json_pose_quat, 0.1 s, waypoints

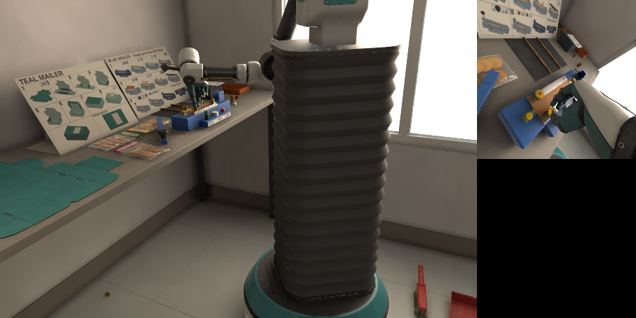R 413 -352 872, 1 0 -100, -22 -98 0, 10, tips 13 37 122, 23 62 125, 7 62 124, -10 41 62, -22 40 57. Base. Camera 395 1231 1277, -9 -92 -38, -99 11 -5
{"arm": {"position": [0.413, -0.352, 0.872], "rotation": [0.000, 0.994, -0.109, 0.004], "gripper": 0.010, "thumb": [0.013, 0.037, 0.122], "index": [0.023, 0.062, 0.125], "middle": [0.007, 0.062, 0.124], "ring": [-0.010, 0.041, 0.062], "little": [-0.022, 0.040, 0.057]}, "base": [0.000, 0.000, 0.000]}

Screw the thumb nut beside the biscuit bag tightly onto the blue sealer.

{"arm": {"position": [0.412, -0.352, 0.867], "rotation": [-0.001, 0.984, 0.178, 0.000], "gripper": 0.034, "thumb": [0.016, 0.019, 0.125], "index": [0.023, 0.070, 0.126], "middle": [0.007, 0.070, 0.126], "ring": [-0.010, 0.041, 0.066], "little": [-0.022, 0.039, 0.059]}, "base": [0.000, 0.001, 0.000]}
